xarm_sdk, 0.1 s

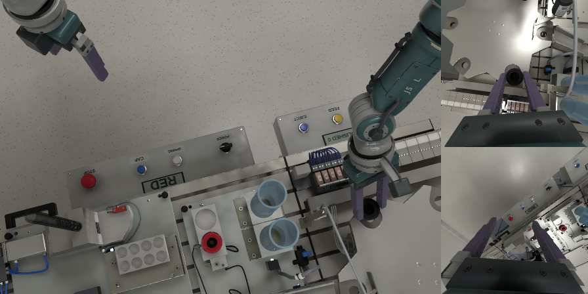R 295 10 1111, 0 0 -100, 0 100 0, 80. L 228 547 945, 29 44 -85, 83 -56 0, 38. Camera 444 357 1733, -22 -13 -97, -50 87 0
right.set_servo_cartesian([294.8, 9.6, 1111.5, -180.0, 0.0, -179.9])
right.set_gripper_position(850)
left.set_servo_cartesian([228.3, 547.5, 945.4, -179.9, -31.9, 56.2])
left.set_gripper_position(402)

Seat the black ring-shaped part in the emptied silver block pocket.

left.set_servo_cartesian([228.3, 547.5, 955.4, -179.9, -31.8, 56.3])
left.set_gripper_position(312)
